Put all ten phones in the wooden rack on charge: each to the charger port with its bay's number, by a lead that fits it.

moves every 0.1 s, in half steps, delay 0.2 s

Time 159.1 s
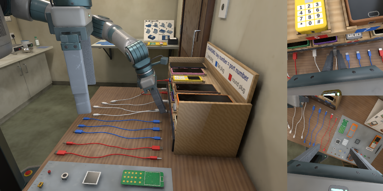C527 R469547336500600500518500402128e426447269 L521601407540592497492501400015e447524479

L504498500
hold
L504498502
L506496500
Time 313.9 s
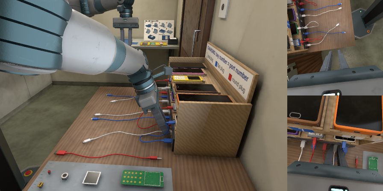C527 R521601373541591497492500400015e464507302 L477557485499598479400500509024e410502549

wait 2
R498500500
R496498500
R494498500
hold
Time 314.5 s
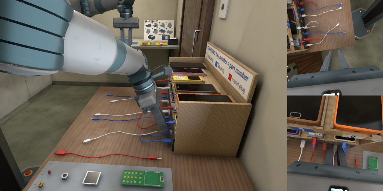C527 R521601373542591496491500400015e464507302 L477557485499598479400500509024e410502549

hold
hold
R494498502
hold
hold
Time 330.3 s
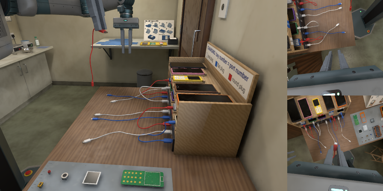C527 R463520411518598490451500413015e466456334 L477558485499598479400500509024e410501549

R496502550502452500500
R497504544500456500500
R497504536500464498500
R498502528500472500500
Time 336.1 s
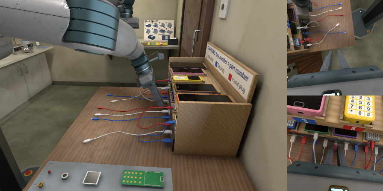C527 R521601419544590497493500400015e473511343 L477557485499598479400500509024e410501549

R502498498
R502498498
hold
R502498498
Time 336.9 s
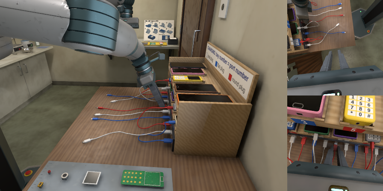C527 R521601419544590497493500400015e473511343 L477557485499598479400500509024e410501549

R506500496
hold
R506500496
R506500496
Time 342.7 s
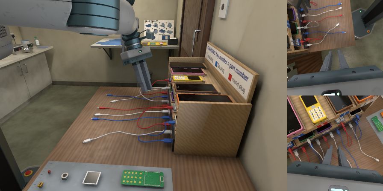C527 R503580414527593476432501427021e474502346 L477557485499598479400500509024e410501549

R451496488504550504500
R453498488504550502500
R455500489504550500500e500502504
R455502489504550500500e500490500
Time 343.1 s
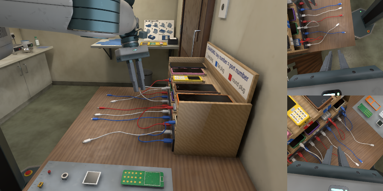C527 R495579412518594472415500447021e474504347 L477557485499598479400500509024e410501549

R455504489504550500500
R455506491506550500500
R456506493506550498500
R457508491506552500500
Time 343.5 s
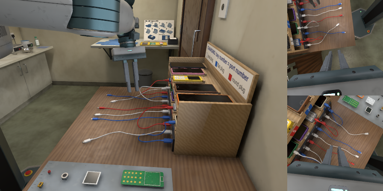C527 R489580411510595470404501472021e474503347 L477557485499598479400500509024e410501549

R457508491504552500500
R457510491504550500500
R459510491504550500500
R459510491504550500500
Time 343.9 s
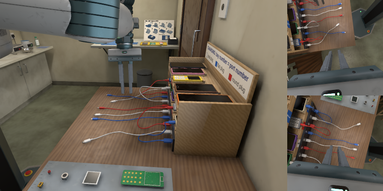C527 R482581410502596471400502499021e474506345 L477557485499598479400500509024e410501549

R459512491504550500500
R460514493504550498500
R460516493506550498500e498520478
R462516495506550500500
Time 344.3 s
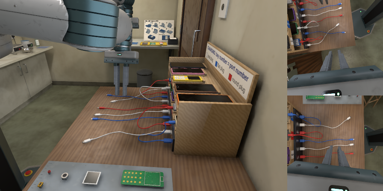C527 R476583409495596474403502526021e473509342 L477557485499598479400500509024e410501549

R462516495506550500500
R464514495504550500500
R462514495504550500500
R464516495504550500500
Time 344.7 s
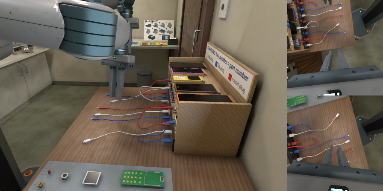C527 R470586408489597479414501551021e473512338 L477558485499598479400500509024e410502549

R464518495504550498500
R466520495502552498500
R468522496502552496500
R468524498502550496500
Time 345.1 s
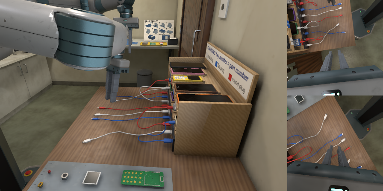C527 R465589408484598484431500572021e471516334 L477557485499598479400500509024e410502549

R468526498502550496500
R468528500502550498500
R468530500502550498500
R470532500502550498500
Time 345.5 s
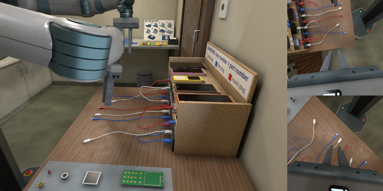C527 R460593408483598490453501588021e470520330 L477557485499598479400500509024e410502549

R472530498502548496500
R474528498502544496500
R478522498502536498500
R482516499500528498500
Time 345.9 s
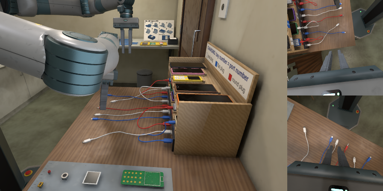C527 R456598408482598496478500598021e468525326 L477557485499598479400500509024e410502549

R490510499
hold
hold
hold
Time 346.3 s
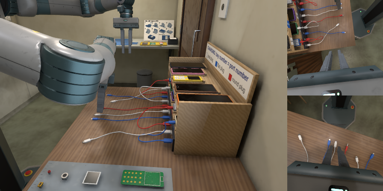C527 R454600408483598498493500600021e467528324 L477557485499598479400500509024e410502549

hold
R496500498
R496504500500502500500
R494508498
R494512498
R494512498502502500500
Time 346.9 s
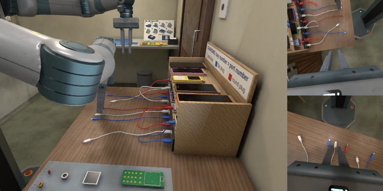C527 R454601408483598498493500600021e466529324 L477557485499598479400500509024e410502549

R494514498
R494512498
R494512498
R496510498
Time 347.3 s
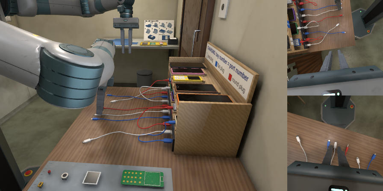C527 R453603408483598499495500600021e466530324 L477557485499598479400500509024e410502549

R498510498
hold
R500504498
hold
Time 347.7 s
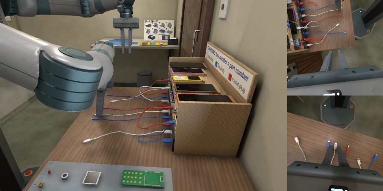C527 R453605408483598499495500600021e465531324 L477557485499598479400500509024e410502549

R498502498
hold
R498502500
R498502500
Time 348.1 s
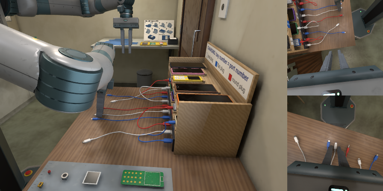C527 R453606408483598499495500600021e465532323 L477557485499598479400500509024e410502549

hold
hold
R498500498
R498502498
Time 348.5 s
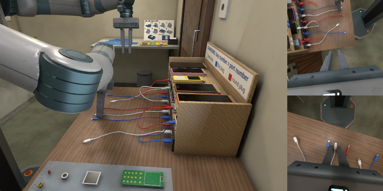C527 R453606408483598499495500600021e465532324 L477557485499598479400500509024e410502549

hold
hold
R498498498
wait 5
R498498500500500500479
hold
hold
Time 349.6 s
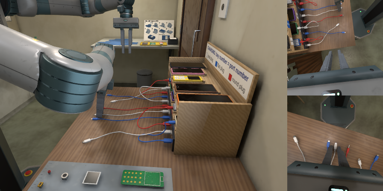C527 R453606408483598499495500600021e465532324 L477557485499598479400500509024e410502549

hold
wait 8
R502484500500494500500
R506470498500488500500
R512458499500476500500
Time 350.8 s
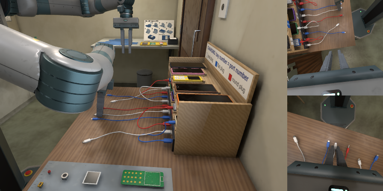C527 R453606408483598499495500600011e465532324 L477557485499598479400500509024e410502549

R516456497498466500500
R520456496498458500500
R522460498498454500500
R522462496500452500500
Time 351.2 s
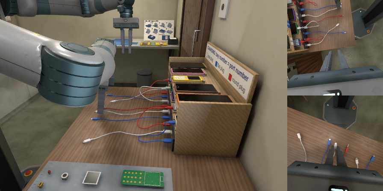C527 R454601408483598497485500599011e467529325 L477557485499598479400500509024e410502549

R524464496500450500500
R527466494500450500500
R527468494500450500500
R528470496500452500500
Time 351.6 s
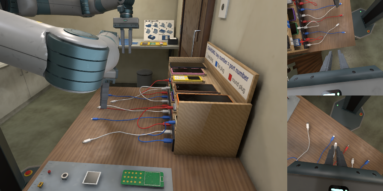C527 R458596408484598493460500592011e469523328 L477557485499598479400500509024e410502549

R530472498500452500500
R530472498500452500500
R530474498500450500500
R532472498500450500500
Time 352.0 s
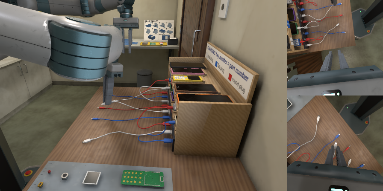C527 R463591407486598489438500578011e470519330 L477557485499598479400500509024e410502549

R532470498500450500500
R536468499500450500500
R540468497500450500500
R540470499500452500500
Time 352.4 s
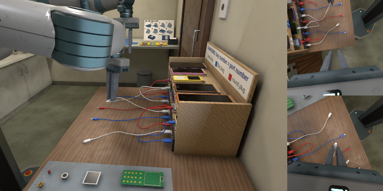C527 R468587407489598485419500559011e471515332 L477557485499598479400500509024e410502549

R542472499500452498500
R542472499500452498500
R542474499500450498500
R540478499500450500500
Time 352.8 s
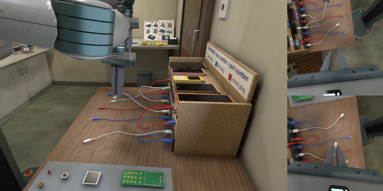C527 R474582407493598483407500536011e472510334 L477557485499598479400500509024e410502549

R540482501500450500500
R540486501500450500500
R542488503500450500500
R542492503500450498500
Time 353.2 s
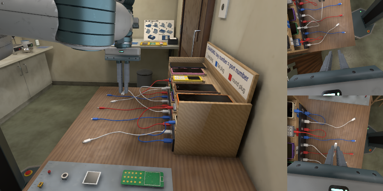C527 R480579408498598482400500509011e473507335 L477557485499598479400500509024e410502549

R540494503500452498500
R540498503502452498500
R540500505502452500500
R538504503500450500500
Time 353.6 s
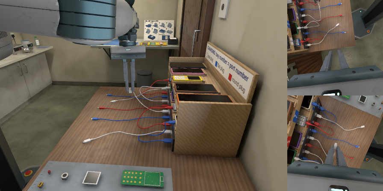C527 R487578408503598482402500483011e473504336 L477557485499598479400500509024e410502549

R538506501500450500500
R536508501500450500500
R538508501500450498500
R538508503500450498500
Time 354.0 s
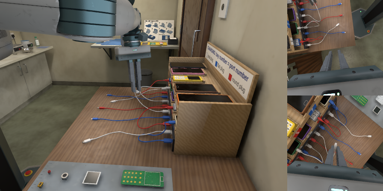C527 R493578409508598484410500457011e473503336 L477557485499598479400500509024e410502549

R538508503500450498500
R540508505500450500500
R540508507500452500500
R540508507500452500500
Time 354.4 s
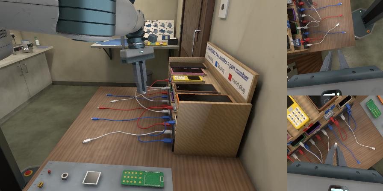C527 R499580410512598486424500435011e473503336 L477557485499598479400500509024e410502549

R540510507502452500500
R542510507502450498500
R542512505502450498500
R544512505500450498500
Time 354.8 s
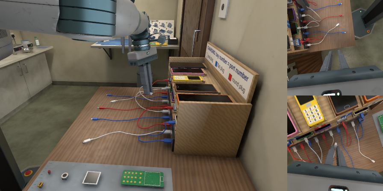C527 R506582411515598490444500417011e473503336 L477557485499598479400500509024e410502549

R544512507500452500500
R543512509500454500500
R537512509500458500500
R532510506500464498500
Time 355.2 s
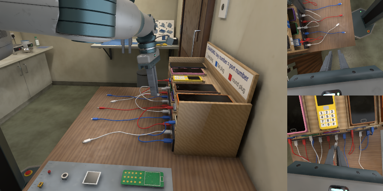C527 R513584412517598494468500405011e473504336 L477557485499598479400500509024e410502549

R524508504500472498500
R520506501
R518504499
R516502497
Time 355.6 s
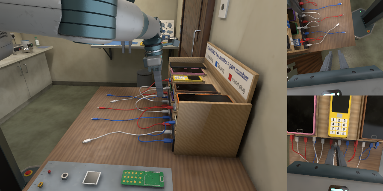C527 R518586413518598498488500401011e473505337 L477557485499598479400500509024e410502549

R512500497500498500500
hold
hold
hold
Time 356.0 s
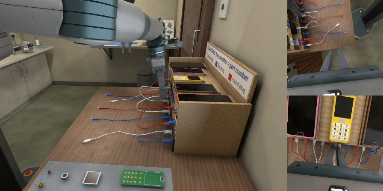C527 R521587413518598498492500400011e473505338 L477557485499598479400500509024e410502549

hold
R500498496
R502498494
R504498494
R504496494
R504498496
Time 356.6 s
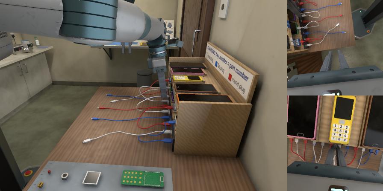C527 R522587413518598498492500400011e473505338 L477557485499598479400500509024e410502549

R504498498
hold
R502496498
R502496498
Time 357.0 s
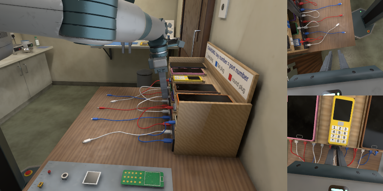C527 R523587413518598498492500400011e473505338 L477557485499598479400500509024e410502549

R502496498
R504496498
hold
R504498498
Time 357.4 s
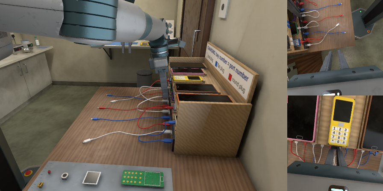C527 R523587413517598498492500400011e473505339 L477557485499598479400500509024e410502549

R506498496
hold
R506496496
hold
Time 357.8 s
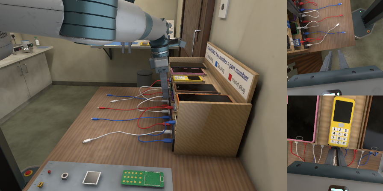C527 R524587413517599498492500400011e473506339 L477557485499598479400500509024e410502549

R506496498
hold
R508496499
R510496499
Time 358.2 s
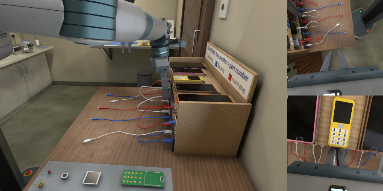C527 R524587413517599498492500400011e473506339 L477557485499598479400500509024e410502549

hold
R508498499
R508498499
hold
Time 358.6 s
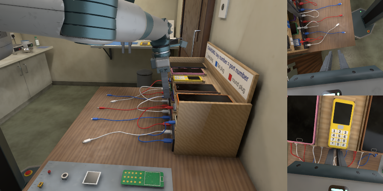C527 R525587413517599498492500400011e473506340 L477557485499598479400500509024e410502549

R508496499
R510496499
hold
R500500498500500500500
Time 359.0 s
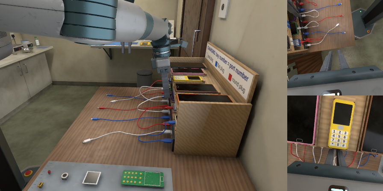C527 R525587413516599498492500400011e473506340 L477557485499598479400500509024e410502549

R500498498500500498500
hold
hold
hold
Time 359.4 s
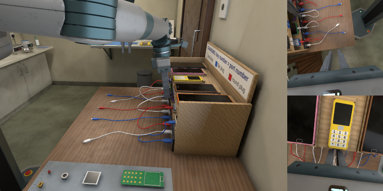C527 R525587413516599498492499400011e474506340 L477557485499598479400500509024e410502549

hold
R500498500502500496500
hold
R498498500
R496498500
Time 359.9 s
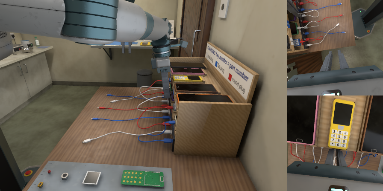C527 R525587413516599498492499400011e474506340 L477557485499598479400500509024e410502549

hold
hold
hold
hold
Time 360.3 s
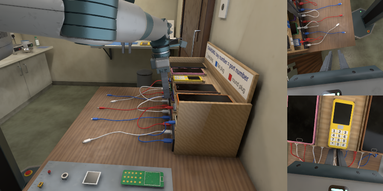C527 R525587413518598499492500400011e473506339 L477557485499598479400500509024e410502549

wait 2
R496496498500500500514
R496496498500500500511
R496496498
hold
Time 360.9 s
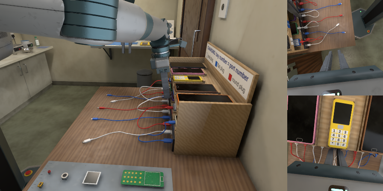C527 R525587413518598499492500400026e473506339 L477557485499598479400500509024e410502549

hold
hold
R488478499
R478458500500502500500
R466456501500512500500
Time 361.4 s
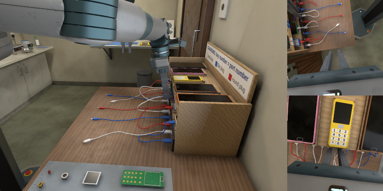C527 R524587413518598499492500400022e473505339 L477557485499598479400500508024e410502549

R458468501500526500500
R454484501500538500500
R452492500500544500500
R452496498500548502500
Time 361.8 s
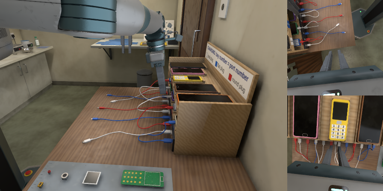C527 R520581413518598497485500401022e474502338 L477557485499598479400500509024e410502549

R454496499500550502500
R454496497500550500500
R454498497500550500500
R456496497500550500500
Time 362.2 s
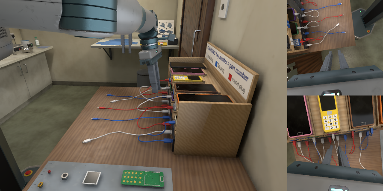C527 R513580414516598493460500408022e474502338 L477557485499598479400500509024e410502549

R456496497500550500500
R456496499500550500500
R454498501500550500500
R456498501500550502500
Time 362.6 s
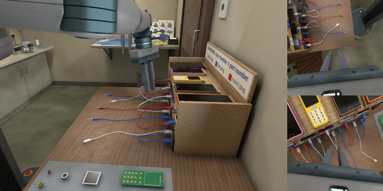C527 R506580414514598489437500422022e474503339 L477557485499598479400500509024e410502549

R456498501500550502500
R458498501500550500500
R456498501500550500500
R456498501500550500500
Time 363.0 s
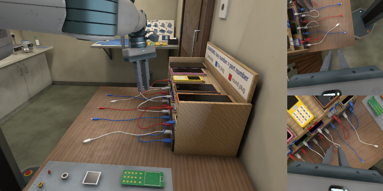C527 R500580414510598486418500442022e474504341 L477557485499598479400500509024e410502549

R456500501500550500500
R458502499500550500500
R458504501500550500500
R458504501500550500500
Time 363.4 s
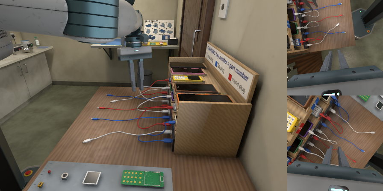C527 R493580415506598483406500466022e474505342 L477557485499598479400500509024e410502549

R458504501500552500500
R458506501500552500500
R458508501500550500500
R460510503500550500500
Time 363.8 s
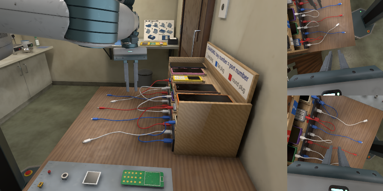C527 R487581415502598482400500493022e473507343 L477557485499598479400500509024e410502549

R460510503500550500500
R460512503500550500500
R460512503502550500500
R460514501502550500500
